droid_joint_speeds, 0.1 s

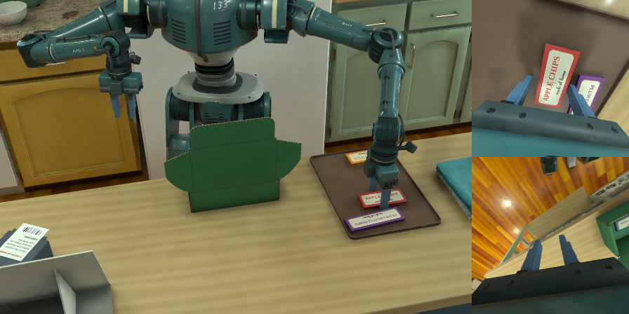R joints 69 55 -66 137 81 -102 78, 329 -190 1042, 10 0 -100, 0 100 0, 35. L joints 49 75 -66 80 83 -72 -67, 413 530 882, 0 0 -100, 94 34 0, 70. Torso joints 466. Base. Camera 1703 409 1938, -79 -16 -59, -17 98 -4

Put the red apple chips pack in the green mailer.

[0.00, 0.00, 0.00, 0.00, 0.00, 0.00, 0.00, 0.68, 0.00, 0.00, 0.00, 0.00, 0.00, 0.00, 0.00, 0.36, 0.000, 0.000, 0.000, 0.00]
